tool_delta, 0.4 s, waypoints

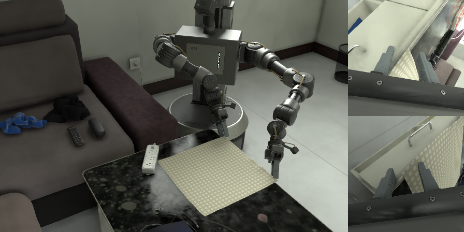R 244 1019 1442, 24 70 -68, 23 -72 -66, 46. L 419 1019 1146, -14 58 -80, -10 -82 -57, 46. Camera 1026, 0 53 85, 100 0 0

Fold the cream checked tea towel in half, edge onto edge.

R499501500500500500454 L500500500500500500454
